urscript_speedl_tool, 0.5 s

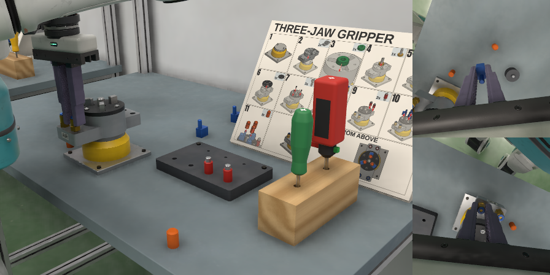R -273 298 877, 0 100 -1, -86 0 51, 16. L -364 266 1120, 1 100 2, 10 -2 99, 17. Base. Camera 414, -1 37 93, 100 3 0

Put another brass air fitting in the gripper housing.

speedl(in_tool([0.000, 0.000, 0.000, 0.00, 0.00, 0.49]), a=5) # right
rq_move(235) # right
speedl(in_tool([0.000, 0.000, 0.000, 0.00, 0.00, 0.00]), a=5) # left
rq_move(255) # left
set_base([0.000, 0.000, 0.000])
